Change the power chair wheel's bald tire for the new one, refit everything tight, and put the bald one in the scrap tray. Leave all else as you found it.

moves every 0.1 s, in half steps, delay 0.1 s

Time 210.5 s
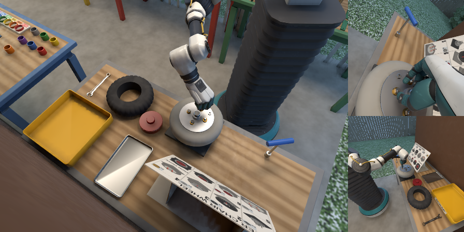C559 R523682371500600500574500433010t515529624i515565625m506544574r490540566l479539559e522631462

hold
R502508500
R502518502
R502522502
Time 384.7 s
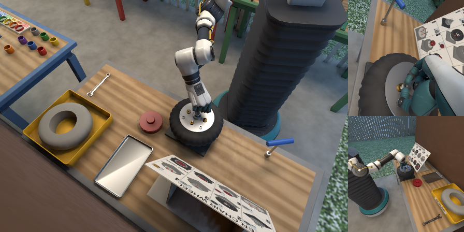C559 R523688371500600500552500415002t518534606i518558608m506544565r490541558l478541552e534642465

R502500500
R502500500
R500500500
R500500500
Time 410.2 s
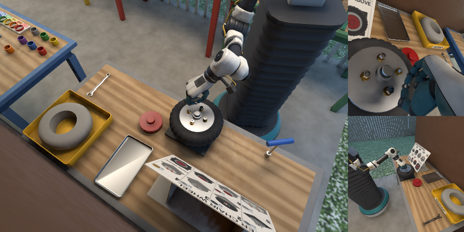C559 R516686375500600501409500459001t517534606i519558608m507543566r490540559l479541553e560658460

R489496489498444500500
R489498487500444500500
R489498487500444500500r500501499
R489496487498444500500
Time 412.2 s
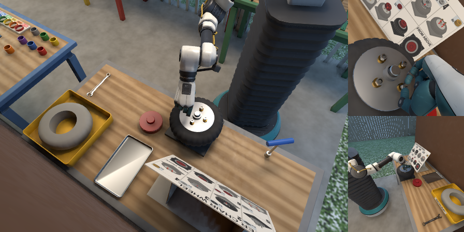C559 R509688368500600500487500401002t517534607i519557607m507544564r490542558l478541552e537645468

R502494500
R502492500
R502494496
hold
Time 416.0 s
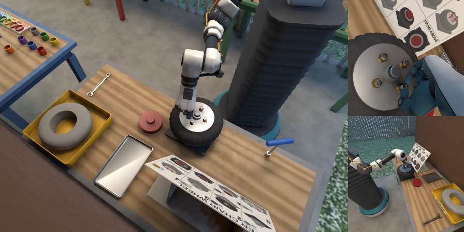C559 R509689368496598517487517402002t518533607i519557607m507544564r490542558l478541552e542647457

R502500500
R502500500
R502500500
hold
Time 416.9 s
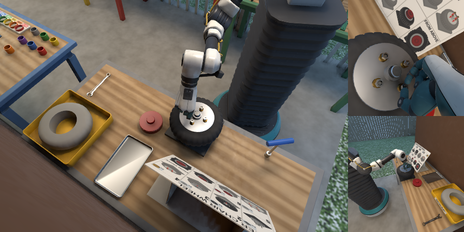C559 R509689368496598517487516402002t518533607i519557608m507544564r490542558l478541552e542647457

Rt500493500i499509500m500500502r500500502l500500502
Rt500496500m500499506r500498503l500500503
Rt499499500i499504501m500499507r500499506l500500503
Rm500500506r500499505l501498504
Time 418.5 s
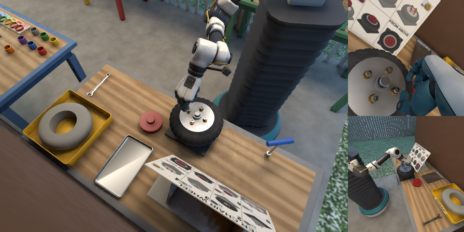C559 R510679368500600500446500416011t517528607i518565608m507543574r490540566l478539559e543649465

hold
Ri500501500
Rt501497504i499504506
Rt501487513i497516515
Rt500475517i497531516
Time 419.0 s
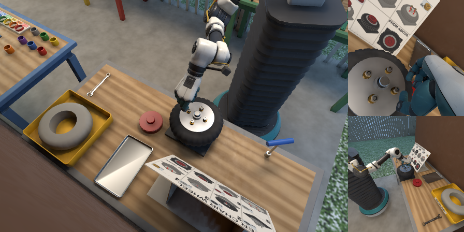C559 R510679368500600500447500415017t518525612i516571615m507543574r490540566l478539559e543649465

Rt499465512i499534509
Rt500473504
Rt498485499i501510498
Rt498494498
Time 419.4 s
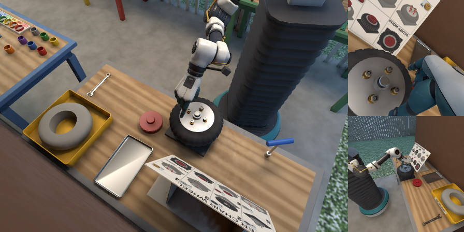C559 R510679368500600500447500415068t517490623i515604624m507543574r490540566l478539559e543649465

Rt498497499
Rt499498500
hold
hold
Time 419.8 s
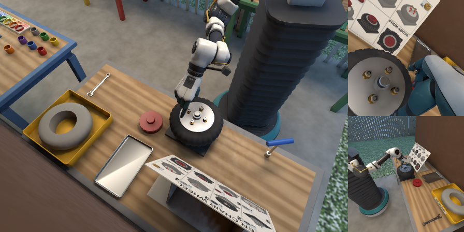C559 R510679368500600500447500415070t515487623i515602625m507543574r490540566l478539559e543649465

hold
R502500500t500505502i500494501
R502504500t500512501i500488500
R502506500t500511501i500490500
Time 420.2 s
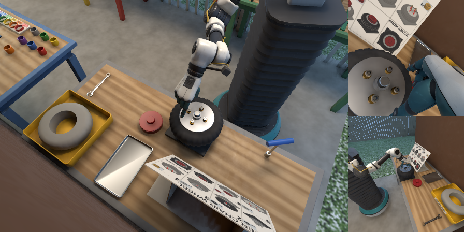C559 R510680368500600500447500415061t515493624i515595627m507543574r490540566l478539559e543649465

R502506500t500512500
R502508500t500511500i500492499
R504508500t500512500i500488500
R504510500t500512500i500488500
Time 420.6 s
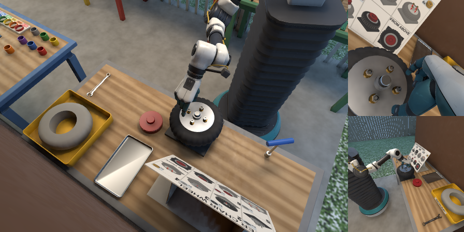C559 R510682368500600500447500415041t515507624i515584625m507543574r490540566l478539559e544650465

R502512500t500511500i500488500
R502512500t500510500i500488500
R504510502t500509500i500488500
R522506504t500509500i500495500
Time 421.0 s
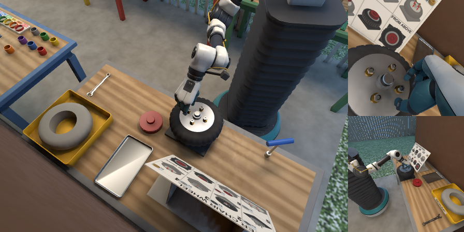C559 R510686368500600500447500415019t515521624i515568626m507543574r490540566l478539559e545651465

R533502510t500509500i500495500
R504498523t501506499i501491498m500500499r500500499
R467498529t500503500i500499500m499500500r500500501
R451498505t500507498i501488497r500500499
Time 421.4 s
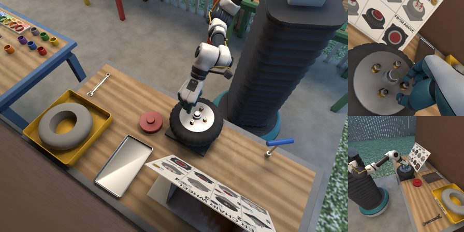C559 R510686371500600500447500415013t516528624i516570626m506543574r490540566l478539559e543650469

R463498472t501518494i503476492m500500497r500500497l500500498
R503492454t503528489i505470488r500500497l501500497
R542494462t502520492i503481492r500500497
R554496500t501488505i498514505m500500502r500500502l500500502
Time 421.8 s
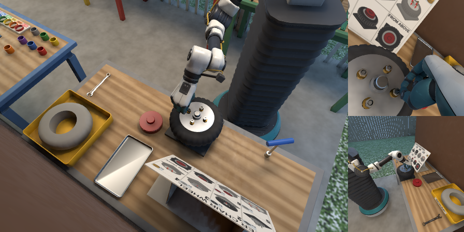C559 R508686365500600500447500415000t510544619i517550621m506543571r490540563l479539557e546651461

R544500535t506483506r500500502l500500502
R502504555t504484506
R463502546t501491502i499505501m500500502r500500501l500500501
R449500508t500499500m500500501r500500501
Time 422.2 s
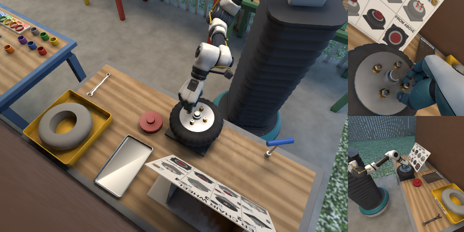C559 R509686372500600500447500415012t515528625i515568626m506543574r490540565l478539559e543650470

R465502472i499492498
R507494451
R545492457i500499500
R555494494t501501500
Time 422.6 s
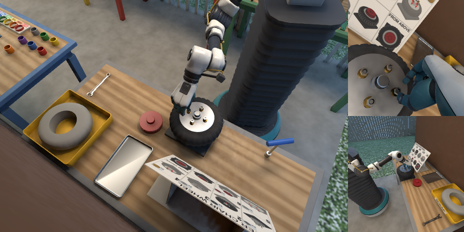C559 R511686364501600500447500415014t512524625i515564625m506543574r490540566l478539559e547651461

R541496529t507506499
R496500550
R459498542t500501500
R447498506
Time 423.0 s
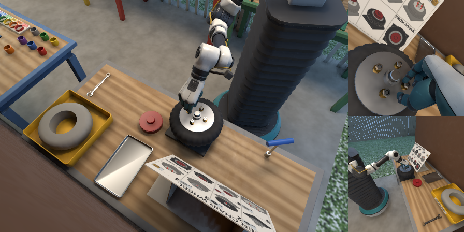C559 R509686371500600500447500415011t515529624i515568626m506543574r490540566l478539559e544651469

R459502473
R503496452
R543496458
R555496496
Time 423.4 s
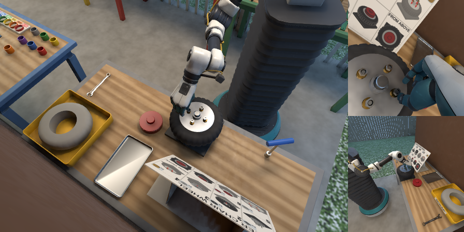C559 R508687365500600501447501415014t507524625i515564626m506543574r490540566l478539560e547651460

R545496531t509506500
R501500548
R463498540t501501500
R449498506
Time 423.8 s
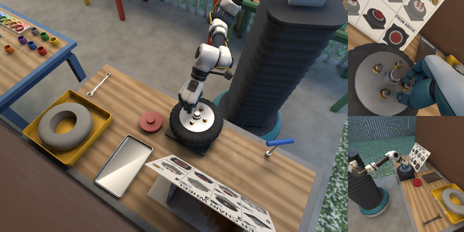C559 R511686371500600499447499415012t516530625i516570627m506543574r490540566l478539560e544651469

R460500476
R507494456
R548494463
R559496496
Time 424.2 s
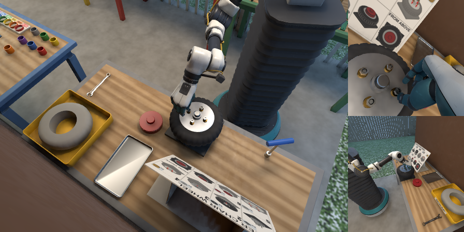C559 R509687365500600501447501415013t508525625i515564626m506543574r490540566l478539560e547652461

R545496527t508504500
R497498548
R455494543
R445496510t500501500
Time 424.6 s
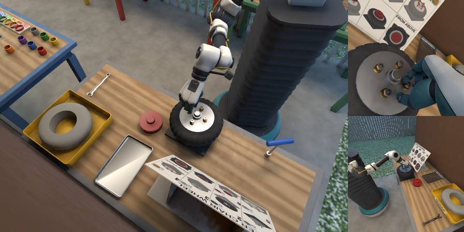C559 R511686371500600499447499415013t516529625i515571627m506543574r490540566l478539560e543650469

R463502474i499492498
R509496453
R547494459i500499500
R557492496i500501500
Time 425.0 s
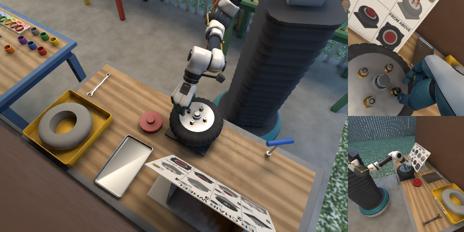C559 R509687365501600500447501415013t510525625i515564625m506543574r490540566l478539560e547652461

R541490529t506505499
R497496544t502502499
R460498538t500500499
R449500502t499500500
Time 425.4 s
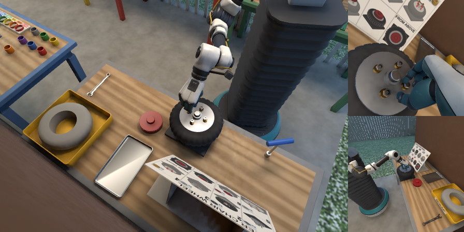C559 R511685370500600499447499415011t516530624i516569626m506543574r490540566l478539560e544651469

R461506474i499495499
R507496453
R543494460i500499500
R537494496
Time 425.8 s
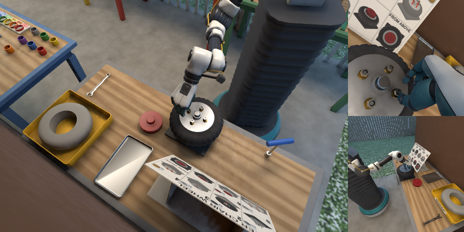C559 R509687365500600501447501415014t506525624i515564625m506543574r490540566l478539560e547651460

R513494524t511505500
R497498528t507506499
Rt502501500
Rt499500500
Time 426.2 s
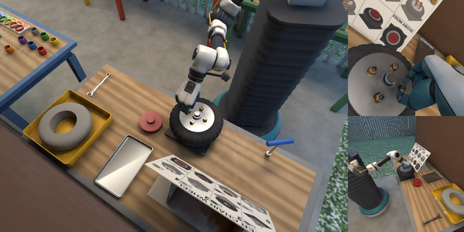C559 R510687368500600500447500415009t517530624i515564625m506543574r490540566l478539560e546651465

hold
R508496501
R524496503
R533498510
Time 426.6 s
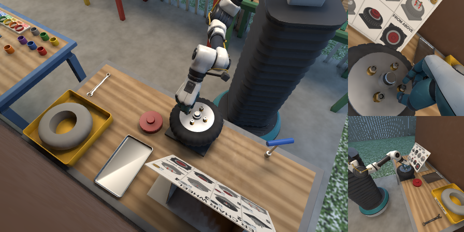C559 R512686368500600500447500415009t515529624i515565625m506543574r490540566l478539560e547652465

R504498523
R465498528
R449500504
R459500473i499492499
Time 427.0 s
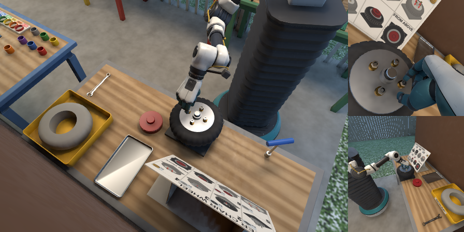C559 R508687371500600500447500415010t515529624i515566626m506543574r490540566l478539560e543650468

R503492454
R542492462i500499500
R553492496
R541492529t506507499
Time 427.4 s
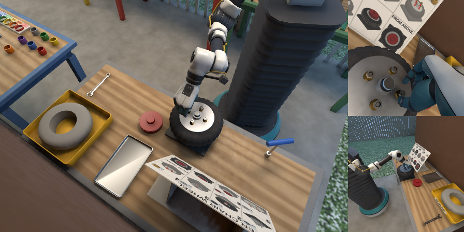C559 R512686365500600500447500415011t513527625i515564625m506543574r490540566l478539560e548652461

R497498548
R459500540t501501500
R447502506i499500500
R463508474t500499500i499496499
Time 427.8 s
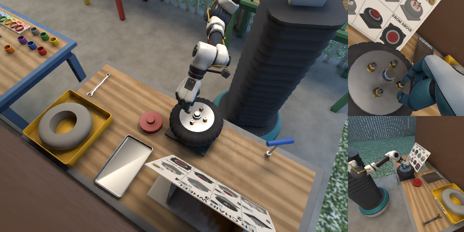C559 R507687371500600500447500415009t515530624i515565626m506543574r490540566l478539560e542649468

R505498454
R542496464
R555492498
R545488527t508506500
